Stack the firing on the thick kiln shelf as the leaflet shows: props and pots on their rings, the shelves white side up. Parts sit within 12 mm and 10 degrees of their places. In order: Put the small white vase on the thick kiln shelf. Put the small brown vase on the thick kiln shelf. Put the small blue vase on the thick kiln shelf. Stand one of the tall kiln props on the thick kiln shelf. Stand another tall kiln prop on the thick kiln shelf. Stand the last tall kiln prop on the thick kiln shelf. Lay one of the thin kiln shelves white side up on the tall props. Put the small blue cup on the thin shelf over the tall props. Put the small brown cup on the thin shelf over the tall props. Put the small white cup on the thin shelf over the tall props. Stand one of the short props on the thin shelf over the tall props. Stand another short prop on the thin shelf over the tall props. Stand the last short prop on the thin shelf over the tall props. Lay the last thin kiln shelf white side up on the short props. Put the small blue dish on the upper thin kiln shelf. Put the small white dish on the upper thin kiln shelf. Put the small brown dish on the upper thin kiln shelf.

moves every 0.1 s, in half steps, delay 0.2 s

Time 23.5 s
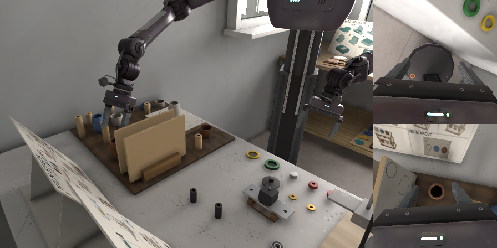C529 R433616456472586458417500555076e493524540 L621631471474596489411480540110e715548509

R501536504
R501560504
R500574502
R504570501
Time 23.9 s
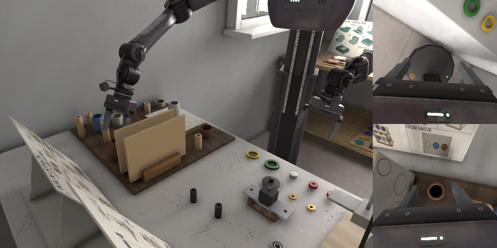C529 R433622456473586458417500555076e494526539 L621631471474596489411480540110e715548509

R504554499
R502536502
R503520504
R502508502
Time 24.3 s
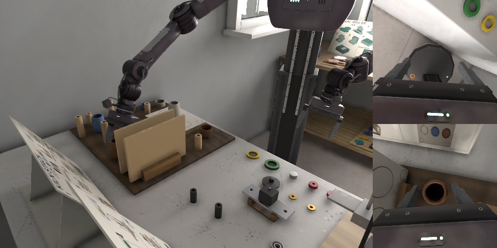C529 R433637456473587458416500555076e499534529 L621631470474596489411480540110e715548509

R502500502
hold
R502496502500502502470
hold
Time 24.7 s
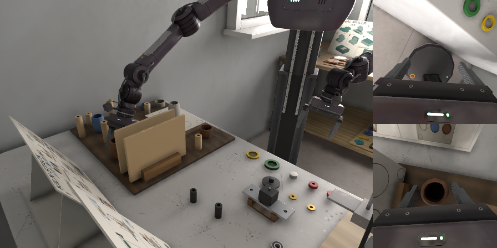C529 R433639457472586458416500555076e501536525 L621631471474596489411480540110e715548509

R504496501500500500500
hold
R502498502
hold
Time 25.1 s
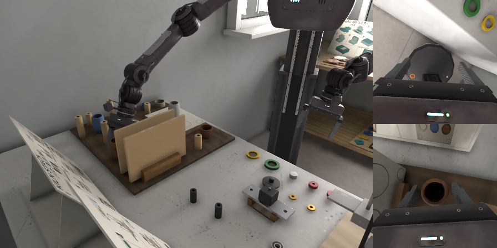C529 R433639457472586458417500555069e501536526 L621631471474596489411480540110e715548509

hold
hold
R502494502
R502480502500500500490
R502462502
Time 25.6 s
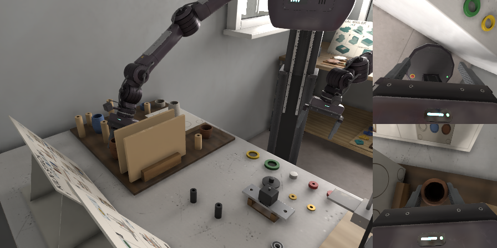C529 R433639457472586458417500555053e501536526 L621631471474596489411480540110e715548509

R502456502
R504462501
R504476501
hold
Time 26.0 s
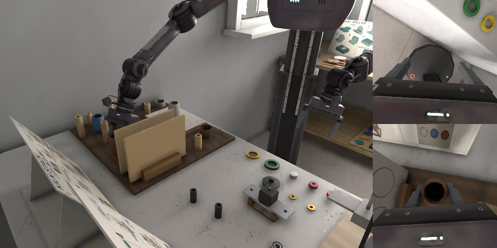C529 R433633457472586458417500555053e498532532 L621631471474596489411480540110e715548509

hold
R516488512500492500500
R532476525500484500500
R549464541500476500500e479460574
